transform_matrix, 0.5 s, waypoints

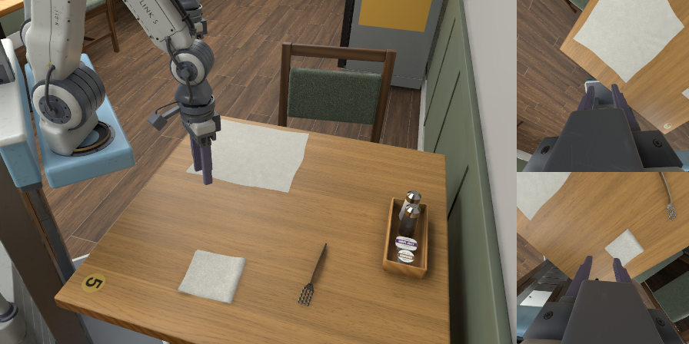R 485 -340 214, -1 -1 -100, 3 -100 1, 40. L 613 45 254, 0 0 -100, 3 -100 0, 32. Camera 269 -1019 778, 35 69 -63, 89 -45 0
right matrix: 1.000 0.029 -0.006 0.485 0.029 -1.000 -0.006 -0.340 -0.006 0.005 -1.000 0.214; gripper: 0.040
left matrix: 1.000 0.029 0.000 0.613 0.029 -1.000 0.000 0.045 0.000 0.000 -1.000 0.254; gripper: 0.032

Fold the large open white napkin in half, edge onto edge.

right matrix: 0.844 0.525 -0.114 0.523 0.517 -0.851 -0.088 -0.150 -0.144 0.015 -0.990 0.137; gripper: 0.024
left matrix: 0.851 0.525 0.003 0.698 0.525 -0.851 0.000 0.116 0.003 0.001 -1.000 0.143; gripper: 0.024
